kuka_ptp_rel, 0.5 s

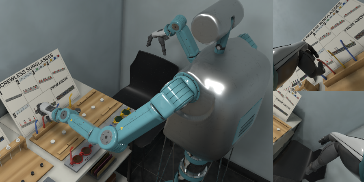R joints 35 10 -12 119 9 -112 16, 486 -201 309, 0 0 -100, 100 0 0, 96, tips 15 -12 123, 21 106 124, 4 106 125. L joints 29 40 -27 65 1 -19 50, 624 454 131, 48 9 -87, -85 -19 -49, 10, tips 18 -29 106, 18 -64 108, 6 -44 74. Torso joints 425. Base. Camera -411 990 1264, 49 -58 -65, -72 -69 7

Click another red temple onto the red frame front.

R: PTP_REL {A1 0.02, A2 0.01, A3 0.02, A4 -0.10, A5 0.02, A6 0.07, A7 -0.02}
L: PTP_REL {A1 0.84, A2 -0.84, A3 -0.23, A4 -2.22, A5 -0.28, A6 1.24, A7 -0.27}
L: GRIP(4.9)
L: SET_thumb({thumb_x 0.1, thumb_y -5.2, thumb_z 0.0})
L: SET_index({index_x -0.2, index_y 4.6, index_z -0.5})
